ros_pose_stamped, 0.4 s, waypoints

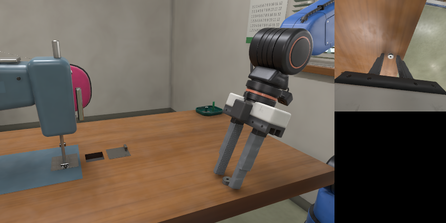R 233 481 18, 0 34 -94, -100 0 0, 45. Camera -123 774 299, 88 -37 -30, -39 -92 2
pose: {position: {x: 0.2332, y: 0.4807, z: 0.0177}, orientation: {x: -0.695, y: 0.698, z: 0.123, w: 0.121}}
gripper: {position: 0.0445}

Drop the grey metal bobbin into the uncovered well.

pose: {position: {x: 0.2333, y: 0.4802, z: 0.0164}, orientation: {x: -0.695, y: 0.698, z: 0.124, w: 0.122}}
gripper: {position: 0.0085}
